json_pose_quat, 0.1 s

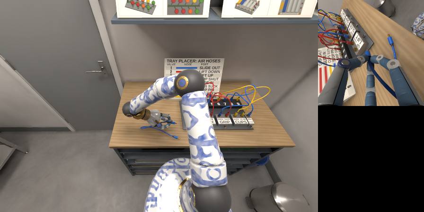R 428 96 96, 10 -78 -62, -8 61 -78, 4, tips 0 -15 148, 8 3 146, -7 3 148. Base. Head 0 50. Camera 17 151 736, 64 0 -77, 0 -100 0
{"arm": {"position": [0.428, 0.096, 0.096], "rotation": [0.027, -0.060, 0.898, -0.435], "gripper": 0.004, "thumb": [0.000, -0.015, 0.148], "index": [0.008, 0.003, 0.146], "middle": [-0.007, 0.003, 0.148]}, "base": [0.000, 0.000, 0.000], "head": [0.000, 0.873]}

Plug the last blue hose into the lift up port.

{"arm": {"position": [0.438, 0.113, 0.136], "rotation": [0.021, -0.048, 0.914, -0.402], "gripper": 0.000, "thumb": [0.000, -0.012, 0.147], "index": [0.004, 0.000, 0.144], "middle": [-0.003, 0.000, 0.146]}}
